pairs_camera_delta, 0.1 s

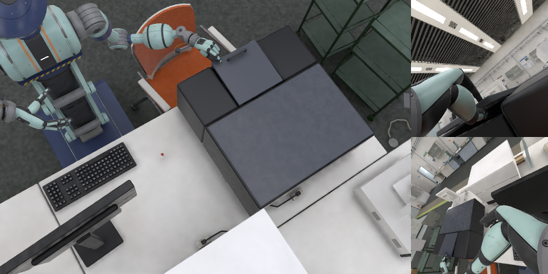R -490 -103 1341, 61 -52 59, 52 83 19, 96, tips 15 -12 123, 21 106 124, 4 106 125, -13 107 122. L 60 -358 1908, 67 65 35, -46 0 89, 7, tips 16 -30 124, 16 -61 125, 7 -44 67, -10 -42 59. Camera 1969, 6 -33 -94

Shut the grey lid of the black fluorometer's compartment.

R: position x=-1 y=-1 z=+0 rotation rx=-0.1 ry=+0.1 rz=+0.0 | L: position x=-4 y=-6 z=+4 rotation rx=+0.3 ry=-0.4 rz=+0.2 grip=-7 thumb thumb_x=+0 thumb_y=-8 thumb_z=-2 index index_x=+0 index_y=+4 index_z=-1 middle middle_x=-1 middle_y=-1 middle_z=+1 ring ring_x=+0 ring_y=+0 ring_z=+0
